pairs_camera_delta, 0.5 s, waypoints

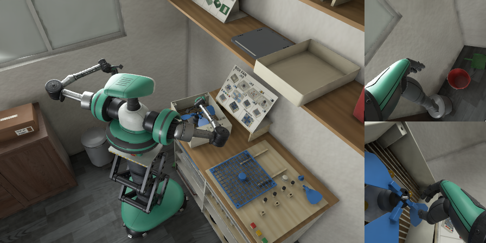R 152 -103 1927, 43 44 79, -34 -73 59, 26, tips 15 26 124, 24 68 125, 6 67 125, -10 40 66, -21 39 59. L -485 -309 1862, 0 67 75, -1 75 -67, 96, tips 15 12 123, 21 -106 124, 4 -106 125, -13 -107 122, -28 -104 102. Base. Camera 2271, -1 -67 -74

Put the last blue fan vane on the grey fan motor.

R: position x=+0 y=-33 z=-37 rotation rx=-11.8 ry=-19.1 rz=+15.9 grip=+7 thumb thumb_x=+0 thumb_y=-3 thumb_z=+0 index index_x=+0 index_y=+3 index_z=+0 middle middle_x=+0 middle_y=+4 middle_z=+0 ring ring_x=+0 ring_y=+0 ring_z=+0 little little_x=+0 little_y=+0 little_z=+0 | L: position x=+0 y=+0 z=+0 | base forward=+0 left=+0 turn_left=+0.0
